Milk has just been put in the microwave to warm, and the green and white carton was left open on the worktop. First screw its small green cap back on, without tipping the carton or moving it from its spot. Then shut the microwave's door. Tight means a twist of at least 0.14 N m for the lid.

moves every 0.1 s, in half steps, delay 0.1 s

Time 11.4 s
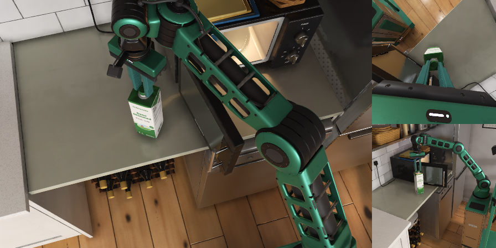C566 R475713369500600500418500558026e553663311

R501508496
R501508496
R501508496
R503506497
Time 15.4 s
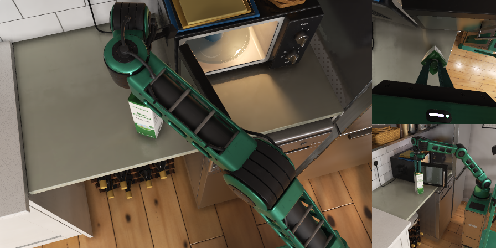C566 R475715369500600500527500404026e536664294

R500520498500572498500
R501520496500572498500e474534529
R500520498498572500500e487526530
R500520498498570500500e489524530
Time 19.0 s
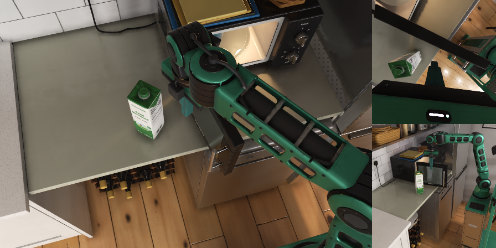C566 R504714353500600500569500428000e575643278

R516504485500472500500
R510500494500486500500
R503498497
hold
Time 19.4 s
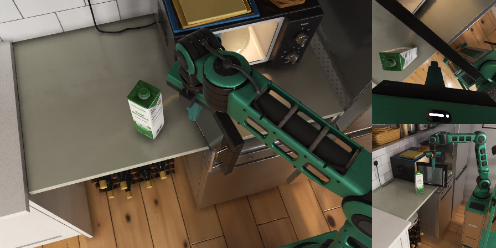C566 R508715351500600500581500442000e580641275

hold
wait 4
R500496500
hold
hold
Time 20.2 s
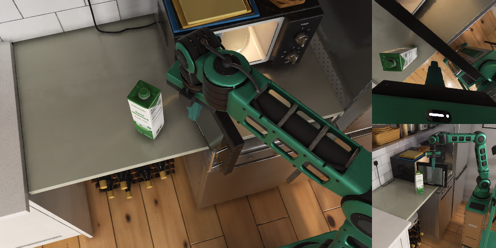C566 R508715351500600500581500442000e580641275

hold
R521498505500496500500
R542498514500494500500
R551498521500492500500
R554498522500490500500
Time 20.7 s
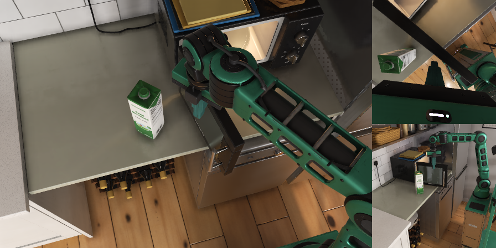C566 R512715353500600500583500444000e582641274

R562498525500484500500
R569498531500476500500
R568498535500472500500
R569496537502470499500
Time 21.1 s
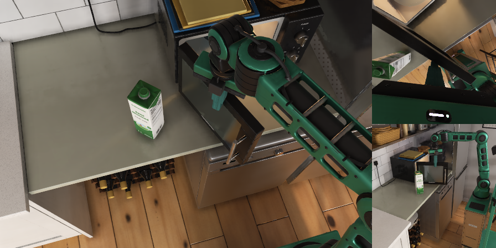C566 R525715360500600500589500454000e586640273

R566498543504470499500
R560498548507472498500
R558498557513474497500
R549498559517474496500
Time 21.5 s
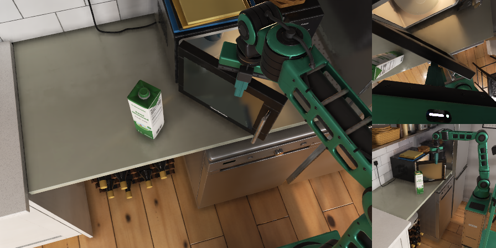C566 R540715370500600502597500475000e587640273

R544498562517474496500
R536498564517474496500
R532496563517476498500
R524496561516478500500
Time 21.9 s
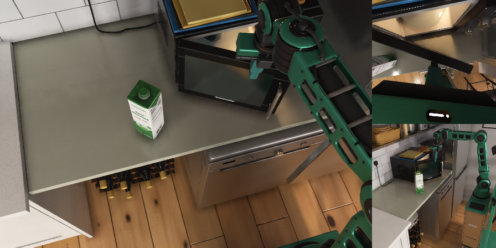C566 R549715384501599515600500495000e587640274

R519498558514480501500
R514498551514482501500
R509498547512484501500
R506498543512486501500
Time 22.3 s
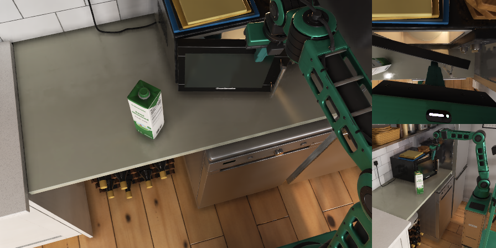C566 R554715397497597525599500511000e587641278

R505500540510488502500
R502498533508488502500
R500498533508490502500
R499496529506492501500
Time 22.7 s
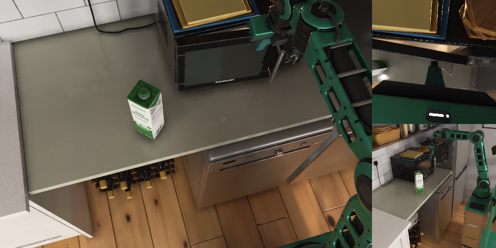C566 R555715408493595531598500522000e586642283

R501498515504496501500
hold
R501496496
hold
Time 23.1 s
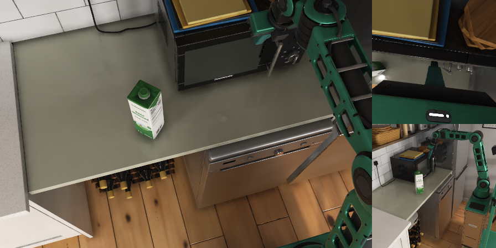C566 R555715411491594533597500525000e586642284

R501494494
R507484473
R512472449500500500540
R517456432500500500540
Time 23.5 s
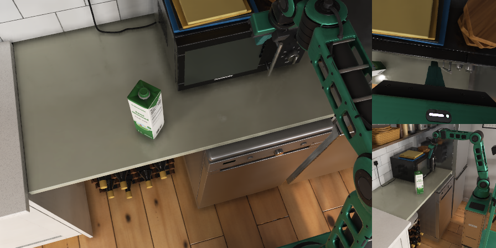C566 R555714409491594533597500525000e587642282

R518450428500500500540
R518438428500500500540
R516436436499500498540
R514446450499500498540
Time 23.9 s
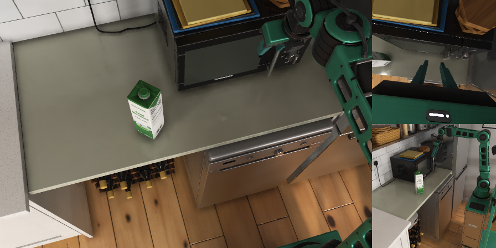C566 R559701393491594533597500525055e595639265

R509462465
R502482482
hold
R500498498500500500500
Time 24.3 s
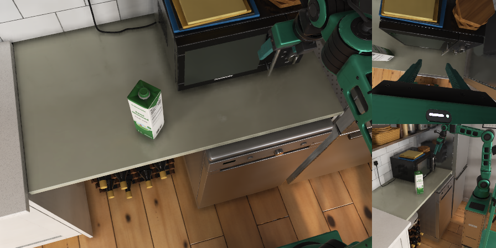C566 R561695387492594533597500525080e597638262

R500498498
hold
hold
hold
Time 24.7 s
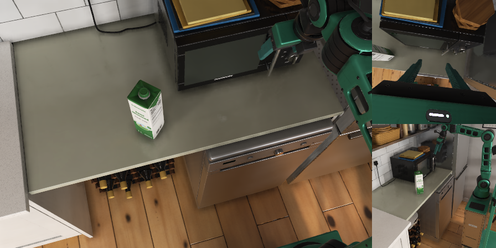C566 R561695387492594533597500525080e597638262

hold
hold
hold
hold
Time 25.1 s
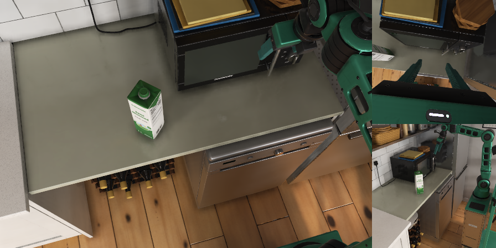C566 R561695387492594533597500525080e597638262

hold
hold
hold
hold
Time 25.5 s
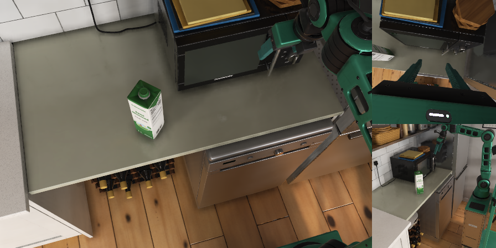C566 R561695387492594533597500525080e597638262

done
